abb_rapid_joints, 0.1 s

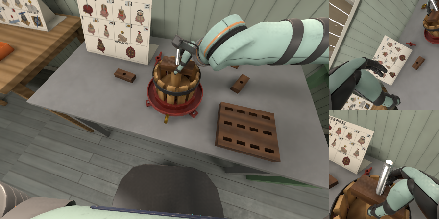R joints 102 56 -75 124 77 -85 146, 515 -14 210, 11 48 -87, 98 -21 1, 60, tips 13 3 105, 21 75 105, 5 76 106. L joints 84 104 -23 103 141 -116 44, 443 387 435, 7 19 -98, -93 37 0, 56, tips 13 -5 104, 20 -74 105, 6 -73 105. Torso joints 165. Base. Camera 186 7 498, 46 5 -89, 7 -100 -2
T_ROB_R: MoveAbsJ [102.4,56.2,-75.4,123.8,77.2,-84.6,145.8], vmax, fine, tool0;
T_ROB_R: g_MoveTo 60.1;
T_ROB_R: Set_thumb [12.6,2.8,104.6];
T_ROB_R: Set_index [20.6,75.5,105.4];
T_ROB_R: Set_middle [5.2,75.5,105.6];
T_ROB_L: MoveAbsJ [84.0,103.5,-22.6,103.0,141.3,-115.7,44.0], vmax, fine, tool0;
T_ROB_L: g_MoveTo 56.3;
T_ROB_L: Set_thumb [12.9,-4.5,104.4];
T_ROB_L: Set_index [20.5,-73.7,105.5];
T_ROB_L: Set_middle [5.7,-73.3,104.8];
Set_torso [164.7];
Set_base [0.0,0.0,0.0];

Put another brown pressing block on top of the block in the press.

T_ROB_R: MoveAbsJ [102.7,56.4,-75.2,123.9,77.8,-84.8,145.8], vmax, fine, tool0;
T_ROB_R: Set_thumb [12.6,3.2,104.6];
T_ROB_R: Set_index [20.5,75.3,105.3];
T_ROB_R: Set_middle [4.8,75.4,105.6];
T_ROB_L: Set_thumb [13.0,-4.6,104.4];
T_ROB_L: Set_index [19.7,-73.9,104.6];
Set_base [-0.2,-0.2,0.0];
